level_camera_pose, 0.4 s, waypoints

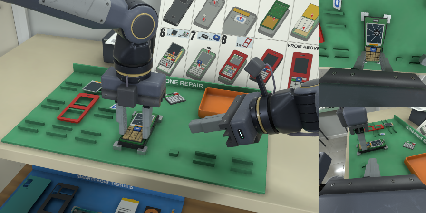R 79 408 596, -80 45 39, 43 0 90, 0. L -41 431 614, 0 100 0, 96 0 -27, 37. Camera 468, 1 52 85, 100 -2 0
R520602399420545539543500590000 L490608404500600500596500473037

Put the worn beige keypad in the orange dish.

R520602399420545539543500590001 L490607404500600500596500473033
